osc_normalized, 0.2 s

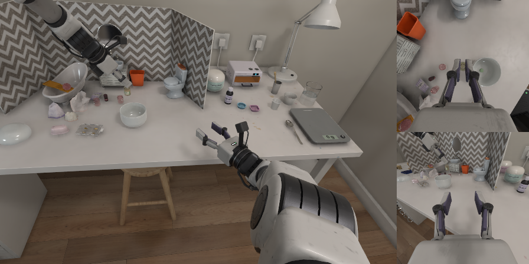R 694 160 871, 26 96 -4, 97 -26 0, 52. L 686 529 892, 54 -15 -83, -27 -96 0, 10. Camera 230 -96 1326, 64 40 -66, 60 -80 10

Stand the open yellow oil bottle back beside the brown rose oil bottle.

[0.000, 0.000, 0.000, 0.000, 0.000, 0.000, -0.08, -0.022, 0.270, -0.026, -0.008, -0.017, 0.123, 1.00]
